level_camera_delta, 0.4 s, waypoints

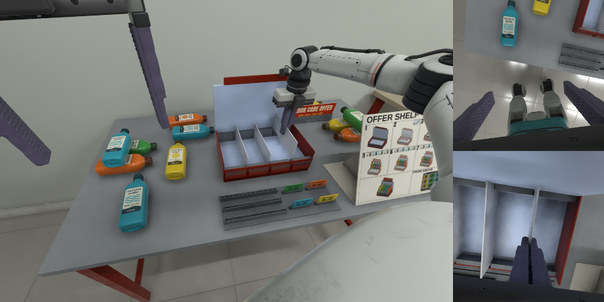R 225 413 557, 0 100 0, 98 0 18, 2. L -151 136 179, 0 100 0, 87 0 50, 128. Base. Head -30 43. Camera 548, 0 68 73, 100 0 0

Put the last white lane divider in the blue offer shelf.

R500518500500500500498 L500500500 E500500
